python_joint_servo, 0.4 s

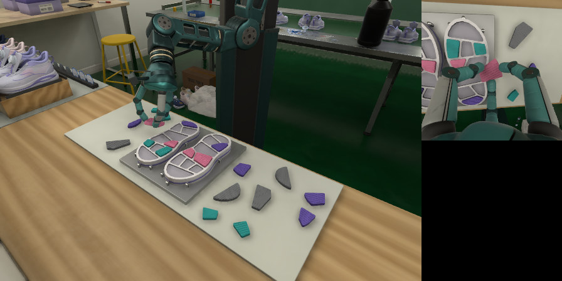R joints 74 10 96 43 -86 93, 274 -391 913, 13 -28 -95, -98 -21 -7, 34, tips 0 -25 152, 21 12 152, -22 13 152. Torso joints 785. Base. Camera 934 -347 1300, -79 15 -59, 19 98 -1
arm.servo_j([1.296, 0.173, 1.680, 0.742, -1.498, 1.619])
arm.gripper.move(0.034)
arm.move_thumb(0.000, -0.025, 0.152)
arm.move_index(0.021, 0.012, 0.152)
arm.move_middle(-0.022, 0.013, 0.152)
torso.move(0.785)
base.move(0.000, 0.000, 0.000)

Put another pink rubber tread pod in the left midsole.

arm.servo_j([1.158, 0.238, 1.563, 0.505, -1.275, 2.317])
arm.gripper.move(0.019)
arm.move_thumb(0.000, -0.020, 0.150)
arm.move_index(0.015, 0.008, 0.150)
arm.move_middle(-0.016, 0.007, 0.150)
